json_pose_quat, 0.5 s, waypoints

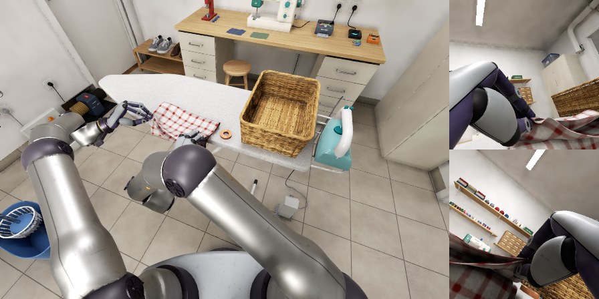R 495 102 920, 82 -37 -43, 38 -21 90, 0, tips 16 42 137, 23 56 138, 6 54 138, -12 53 134. L 602 301 930, 20 -91 -37, -41 27 -87, 0, tips 12 -40 135, 22 -49 136, 5 -53 138, -12 -52 134. Camera 45 0 1436, 61 0 -79, -1 -100 0
{"right": {"position": [0.495, 0.102, 0.920], "rotation": [0.445, 0.718, 0.446, 0.297], "gripper": 0.000, "thumb": [0.016, 0.042, 0.137], "index": [0.023, 0.056, 0.138], "middle": [0.006, 0.054, 0.138], "ring": [-0.012, 0.053, 0.134]}, "left": {"position": [0.602, 0.301, 0.930], "rotation": [0.038, 0.234, -0.795, 0.558], "gripper": 0.000, "thumb": [0.012, -0.040, 0.135], "index": [0.022, -0.049, 0.136], "middle": [0.005, -0.053, 0.138], "ring": [-0.012, -0.052, 0.134]}}

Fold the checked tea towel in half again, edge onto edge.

{"right": {"position": [0.484, 0.107, 0.915], "rotation": [0.450, 0.714, 0.445, 0.298], "gripper": 0.001, "thumb": [0.022, 0.085, 0.114], "index": [0.021, 0.029, 0.124], "middle": [0.005, 0.042, 0.130]}, "left": {"position": [0.592, 0.308, 0.924], "rotation": [0.028, 0.218, -0.797, 0.562], "thumb": [0.021, -0.074, 0.118], "index": [0.020, -0.029, 0.125], "middle": [0.005, -0.040, 0.131], "ring": [-0.011, -0.052, 0.134]}}
